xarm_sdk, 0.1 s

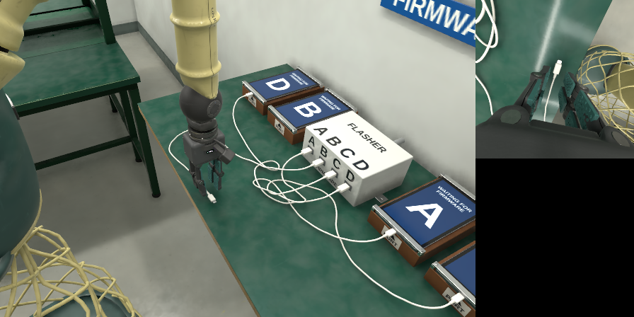R 501 -154 866, 0 0 -100, -99 16 0, 27. Base. Camera 158 -675 1503, 48 57 -67, 76 -65 0
arm.set_servo_cartesian([501.2, -154.0, 866.1, 179.8, -0.2, -99.1])
arm.set_gripper_position(207)
base.move(0.0, 0.0, 0.0)

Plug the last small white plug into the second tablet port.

arm.set_servo_cartesian([501.1, -155.2, 852.5, 179.8, -0.2, -99.3])
